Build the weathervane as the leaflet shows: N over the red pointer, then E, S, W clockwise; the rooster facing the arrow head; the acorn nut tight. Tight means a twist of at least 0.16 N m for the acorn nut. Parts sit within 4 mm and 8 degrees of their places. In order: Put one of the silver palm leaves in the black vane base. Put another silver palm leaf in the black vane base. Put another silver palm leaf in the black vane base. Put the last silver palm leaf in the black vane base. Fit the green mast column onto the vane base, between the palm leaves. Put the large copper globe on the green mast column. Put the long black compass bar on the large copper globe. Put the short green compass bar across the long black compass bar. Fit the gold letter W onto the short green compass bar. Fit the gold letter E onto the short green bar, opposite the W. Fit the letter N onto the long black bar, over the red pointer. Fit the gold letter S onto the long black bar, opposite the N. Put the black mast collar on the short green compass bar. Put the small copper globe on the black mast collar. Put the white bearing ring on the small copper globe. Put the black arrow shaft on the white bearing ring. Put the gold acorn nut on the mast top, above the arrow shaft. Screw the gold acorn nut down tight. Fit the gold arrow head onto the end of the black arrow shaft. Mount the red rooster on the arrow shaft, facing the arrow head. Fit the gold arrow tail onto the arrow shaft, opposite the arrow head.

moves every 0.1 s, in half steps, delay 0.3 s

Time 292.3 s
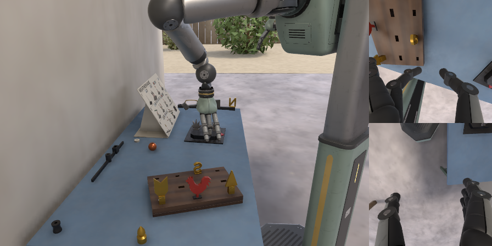C521 R621544649500600500401500517126t500425645i523574647m500574647r477574647e690460629 L515612496501600493484507599036t500528645i523397629m500474647r477397629e488497443

L482542465
L489530482
L495518488
L500508494
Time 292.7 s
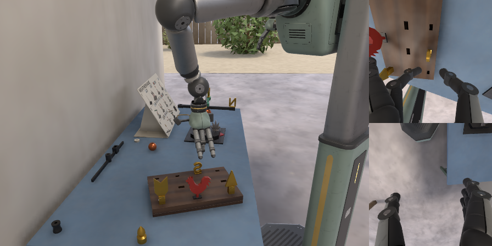C521 R621544649500600500401500517126t500425645i523574647m500574647r477574647e690460629 L508621483501600494480506598036t500528645i523397629m500474647r477397629e493498435

hold
hold
hold
hold
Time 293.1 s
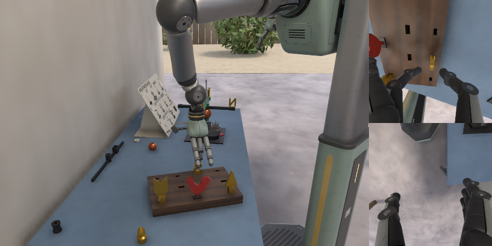C521 R621544649500600500401500516126t500425645i523574647m500574647r477574647e690460629 L507625481501600494480506598036t500528645i523397629m500474647r477397629e493498435

hold
L502498501
L504500501
L504500501
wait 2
L501500498
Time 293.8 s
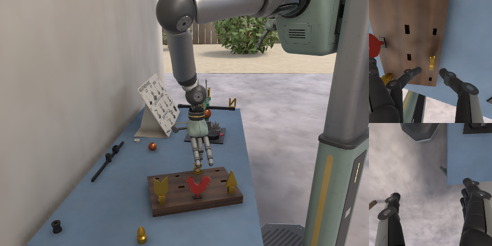C521 R621544649500600500401500516126t500425645i523574647m500574647r477574647e690460629 L507625482501600494480506598036t500528645i523397629m500474647r477397629e492499435

L501506498
L503510499
L502510501
L500510500t500499500m500502500
L501510498t500496499i500502502m500507498r500502502
